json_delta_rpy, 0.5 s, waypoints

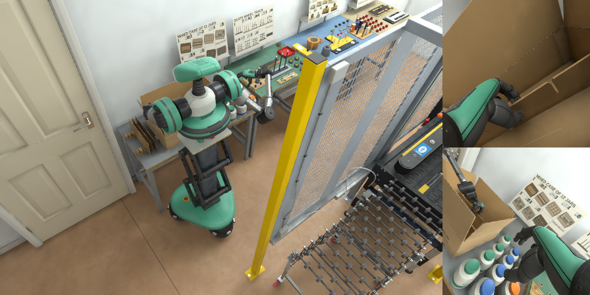R 209 -490 343, 31 15 -94, 85 39 35, 65, tips 15 7 124, 24 87 125, 6 87 125, -10 40 66, -21 39 60. L 453 -107 101, 12 2 -99, -99 -2 -12, 16, tips 15 -31 124, 23 -62 126, 6 -62 125, -10 -40 66, -21 -39 60. Base. Camera -1105 673 1765, 51 -38 -78, -59 -81 1

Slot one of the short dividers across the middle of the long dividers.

{"right": {"position": {"x": 0.0, "y": 0.2, "z": 0.1}, "thumb": {"thumb_x": 0.1, "thumb_y": 0.2, "thumb_z": 0.0}, "index": {"index_x": 0.0, "index_y": -0.5, "index_z": 0.0}, "middle": {"middle_x": 0.0, "middle_y": 0.4, "middle_z": 0.1}, "ring": {"ring_x": 0.0, "ring_y": 0.1, "ring_z": 0.1}, "little": {"little_x": 0.4, "little_y": -0.3, "little_z": 0.2}}, "left": {"position": {"x": 0.2, "y": 0.4, "z": 132.9}, "grip": 0.12, "thumb": {"thumb_x": 0.1, "thumb_y": -4.3, "thumb_z": -1.1}, "index": {"index_x": 0.0, "index_y": 3.4, "index_z": -1.2}, "middle": {"middle_x": 0.0, "middle_y": 2.3, "middle_z": -1.0}, "ring": {"ring_x": -0.1, "ring_y": -0.5, "ring_z": -0.6}, "little": {"little_x": 0.2, "little_y": 0.0, "little_z": 0.1}}}
